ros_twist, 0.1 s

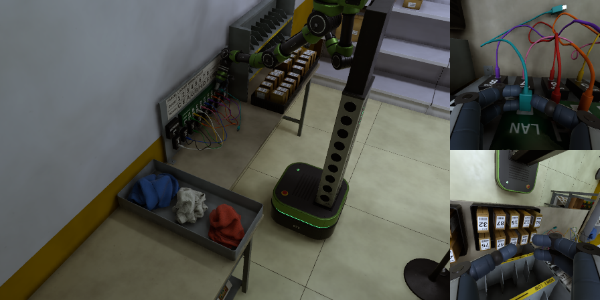R 299 -323 367, 11 46 -88, -24 87 43, 22, tips 0 -20 130, 12 18 131, -12 19 130. L 664 141 184, 5 -3 -100, 6 100 -3, 11, tips 0 15 127, 12 -13 130, -12 -12 130. Base. Camera -317 1896 1490, 35 -66 -67, -88 -48 1

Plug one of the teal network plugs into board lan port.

right_twist: {linear: {x: 0.000, y: 0.000, z: 0.000}, angular: {x: 0.00, y: 0.00, z: 0.00}}
right_gripper: {position: 0.022}
right_thumb: {thumb_x: 0.000, thumb_y: 0.000, thumb_z: 0.000}
right_index: {index_x: 0.000, index_y: 0.000, index_z: 0.000}
right_middle: {middle_x: 0.000, middle_y: 0.000, middle_z: 0.000}
left_twist: {linear: {x: 0.000, y: 0.000, z: 0.000}, angular: {x: 0.00, y: 0.00, z: 0.00}}
left_gripper: {position: 0.004}
left_thumb: {thumb_x: 0.000, thumb_y: 0.132, thumb_z: 0.089}
left_index: {index_x: 0.000, index_y: -0.103, index_z: 0.068}
left_middle: {middle_x: 0.000, middle_y: -0.110, middle_z: 0.062}
cmd_vel: {linear: {x: 0.000, y: 0.000}, angular: {z: 0.00}}
